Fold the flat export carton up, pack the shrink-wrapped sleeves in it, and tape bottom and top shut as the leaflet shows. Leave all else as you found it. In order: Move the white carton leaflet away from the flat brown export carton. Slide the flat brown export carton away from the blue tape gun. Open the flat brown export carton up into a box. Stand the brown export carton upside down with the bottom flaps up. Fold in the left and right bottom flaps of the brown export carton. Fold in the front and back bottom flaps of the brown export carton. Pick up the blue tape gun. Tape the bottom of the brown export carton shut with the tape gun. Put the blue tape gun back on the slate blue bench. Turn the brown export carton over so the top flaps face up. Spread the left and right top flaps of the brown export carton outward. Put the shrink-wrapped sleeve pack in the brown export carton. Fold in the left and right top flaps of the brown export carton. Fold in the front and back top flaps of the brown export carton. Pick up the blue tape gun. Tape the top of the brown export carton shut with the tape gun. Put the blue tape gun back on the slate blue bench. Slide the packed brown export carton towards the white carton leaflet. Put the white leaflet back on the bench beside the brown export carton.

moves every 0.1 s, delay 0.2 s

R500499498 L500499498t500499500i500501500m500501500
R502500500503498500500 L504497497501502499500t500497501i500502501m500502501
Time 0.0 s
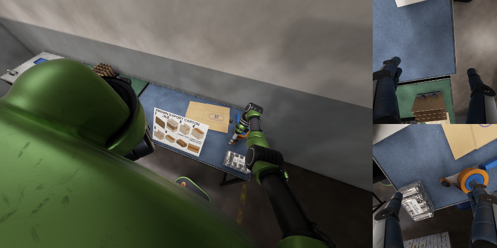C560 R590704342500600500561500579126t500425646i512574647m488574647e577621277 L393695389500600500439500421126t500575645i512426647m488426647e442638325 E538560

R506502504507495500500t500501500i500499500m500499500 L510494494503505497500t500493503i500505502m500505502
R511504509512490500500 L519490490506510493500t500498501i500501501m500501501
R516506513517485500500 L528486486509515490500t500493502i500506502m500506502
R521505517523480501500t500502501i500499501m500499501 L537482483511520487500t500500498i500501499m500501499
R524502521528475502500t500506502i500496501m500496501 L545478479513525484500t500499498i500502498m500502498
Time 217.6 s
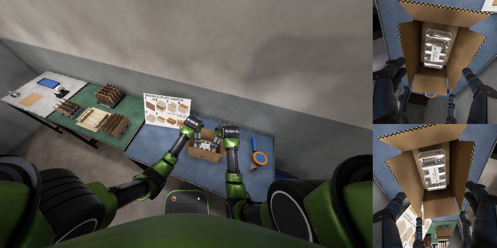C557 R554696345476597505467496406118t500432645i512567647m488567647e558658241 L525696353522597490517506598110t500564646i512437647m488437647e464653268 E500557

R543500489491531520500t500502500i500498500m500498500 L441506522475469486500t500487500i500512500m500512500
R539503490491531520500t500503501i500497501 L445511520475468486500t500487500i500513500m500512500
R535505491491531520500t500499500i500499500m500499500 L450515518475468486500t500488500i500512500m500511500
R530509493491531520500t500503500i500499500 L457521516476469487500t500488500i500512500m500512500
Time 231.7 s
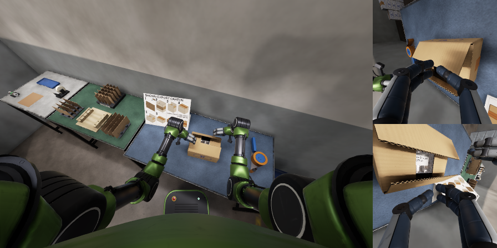C557 R557703357431570520428431495005t500488646i512510647m488511647e563656261 L515703342568571483437569535005t500512646i512489646m488489647e457655265 E500557

R514498503496532512500i500503500
R517497504495537513500t500496500i500504500m500504500
R518497505494540514500
R518497506494541515500t500496500i500504500m500504500
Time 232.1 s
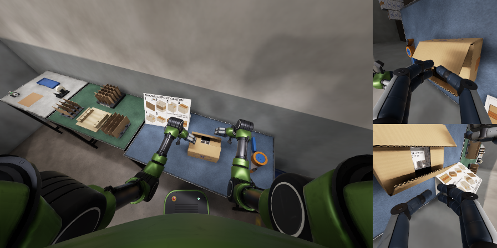C557 R561702359433564537437424517011t500485646i512514647m488513646e563656257 L515703342568571483437569535005t500512646i512489646m488489647e457655265 E500557

R517496506493541515500m500503500
R518496507492541515500t500496500i500504500m500504500
R518496506491541515500
R518496507490540515500t500496500i500504500m500504500
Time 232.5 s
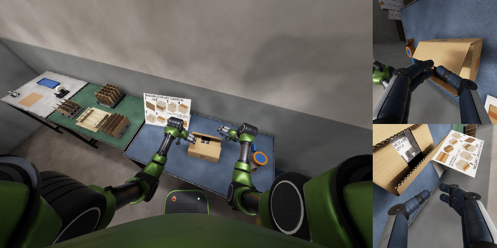C557 R567701361443558559461418543019t500481646i512517647m488517646e562657254 L515703342568571483437569535005t500512646i512489646m488489647e457655265 E500557

R517496507489540515500
R517495507488540515500t500496500i500504500m500504500
R517495508488540515500
R517495508487540515500t500496500i500504500m500504500
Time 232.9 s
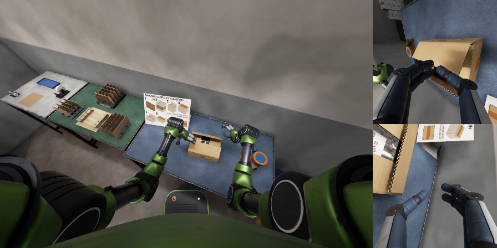C557 R574700365467558575504422562028t500477646i512522647m488522647e562657253 L515703342568571483437569535005t500512646i512489646m488489647e457655265 E500557

R517496508487540515500
R516496508486539516500t500496500i500504500m500504500
R516496507485539516500
R517495508484538516500t500496500i500504500m500504500
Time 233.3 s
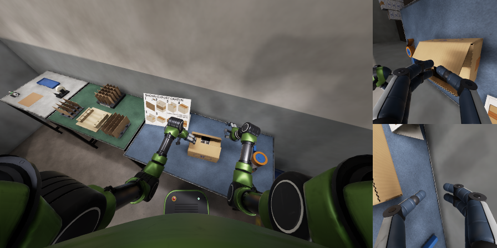C557 R579699367488564576540433563035t500473646i512525647m488525647e563657255 L515703342568571483437569535005t500512646i512489646m488489647e457655265 E500557

R517495509483538516500
R518495510482537516500t500496500i500504500m500504500
R519494509481537516500
R520494509481537516500t500496500i500504500m500505500
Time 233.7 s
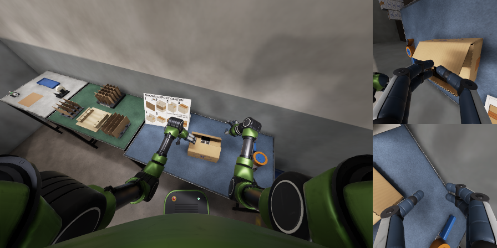C557 R585698370506576565574453548043t500469646i512529647m488529647e565656261 L515703342568571483437569535005t500512646i512489646m488489647e457655265 E500557

R520494509480537516500
R519494509479536516500t500496500i500505500m500505500
R519494510479535516500m500503500
R519494510479534516500t500497500i500504500m500503500
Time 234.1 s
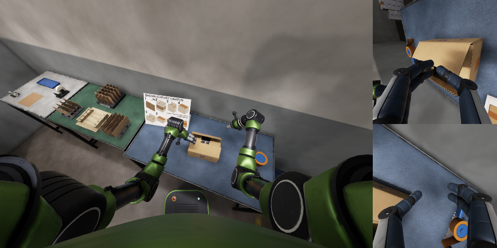C557 R593697373514591539596478515052t500465646i512534647m488534647e571651275 L515703342568571483437569535005t500512646i512489646m488489647e456655265 E500557

R518494510480531515500
R516495508482527513500t500498500i500502500m500503500
R512496506486521510500m500502500
R508497503490515507500
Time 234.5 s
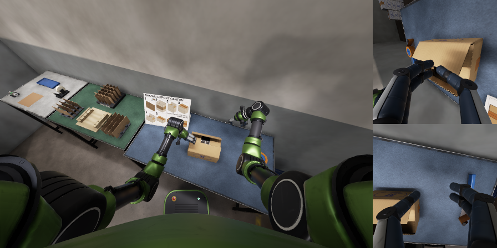C557 R598696376508598515599494486059t500462646i512537647m488537647e577646285 L515703342568571483437569535005t500512646i512489646m488489647e456655264 E500557

R504497501494509504500t500499500
hold
hold
hold
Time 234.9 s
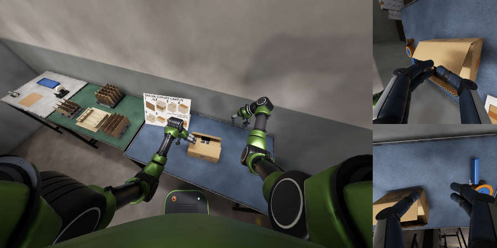C557 R601695377500600501594500467061t500460646i512538647m488539647e581640292 L515703342568571483437569535005t500512646i512489646m488489647e456655264 E500557

hold
B499499500
B496494502
B490486505
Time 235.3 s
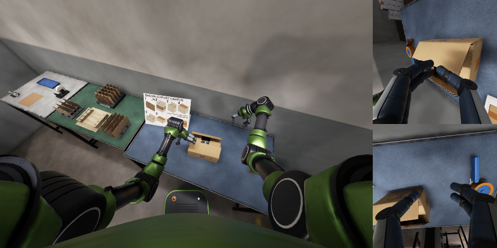C557 R601695377500600500594500465061t500460646i512538647m488539647e582640293 L515703342568571483437569535005t500512646i512489646m488489647e456655264 E500557

B483477508
B477469510
B472462513
B467455515
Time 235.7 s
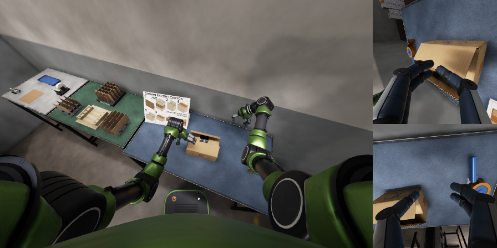C558 R602695376500600500594500465061t500460646i512538647m488539647e582640291 L516704341569571482437570535005t500512646i512489646m488489647e457655264 E500557

B464450517
B462447518
B461445519
B460444519
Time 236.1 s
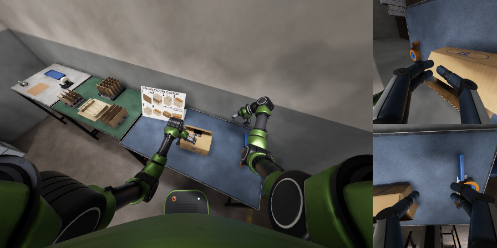C557 R602695377500600500594500465061t500460646i512538647m488539647e580640294 L515703342568571483437569535005t500512646i512489646m488489647e454655267 E500557

B460445519
B462448517
R499499499 B465452516
B469457515
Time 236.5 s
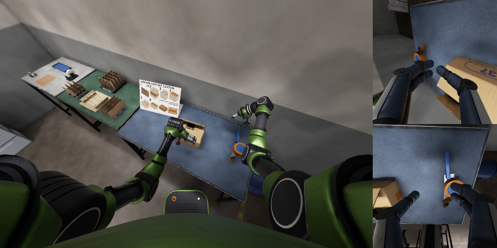C557 R601695377500600500594500465061t500460646i512538647m488539647e579640294 L514703342568571483437569535005t500512646i512489646m488489647e454655267 E500557

B473463513
B478470510
B484479507
B491488504
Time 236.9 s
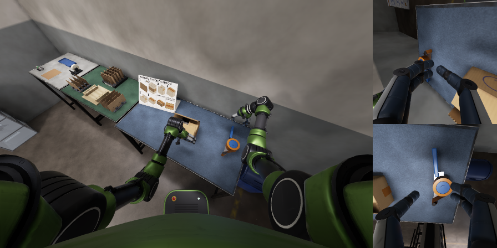C557 R601695378500600500594500465061t500460646i512538647m488539647e579640295 L514703343568571483437569535005t500512646i512489646m488489647e454655267 E500557

hold
hold
hold
hold
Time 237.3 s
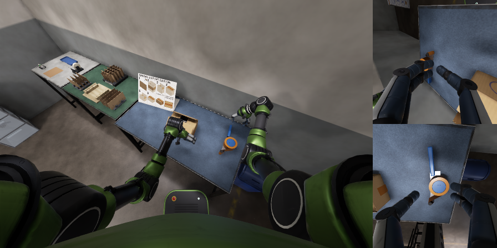C557 R601695378500600500594500465061t500460646i512538647m488539647e581640294 L514703342568571483437569535005t500512646i512489646m488489647e456655265 E500557

hold
hold
hold
hold
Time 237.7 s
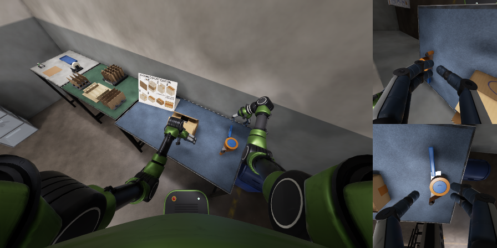C557 R602695377500600500594500465061t500460646i512538647m488539647e582640292 L515703342568571483437569535005t500512646i512489646m488489647e457655264 E500557

hold
hold
hold
hold
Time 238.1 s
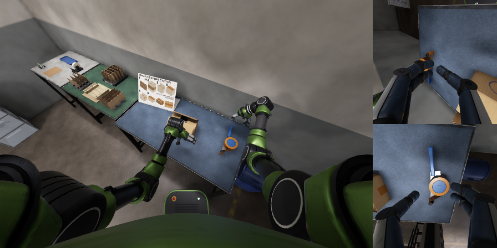C557 R601695377500600500594500465061t500460646i512538647m488539647e581640293 L515703342568571483437569535005t500512646i512489646m488489647e456655265 E500557

hold
R499500498 L499500499
R499504499e500504502 L499504499e501505502
R499511499e500511502 L499511499e501512502
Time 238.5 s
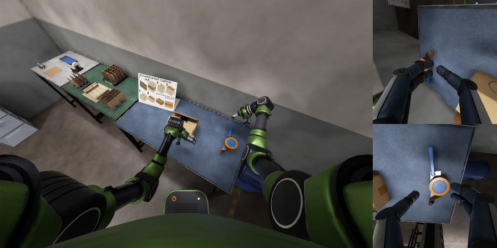C557 R601695377500600500594500465061t500460646i512538647m488539647e582640293 L515703342568571483437569535005t500512646i512489646m488489647e456655264 E500557

R499519499e500519502 L499520499e500520502
R499527499e500524502 L499528499e500525501
R499532499e500526502 L499533499e500527501
R499531499e500527502 L499532499e500528501
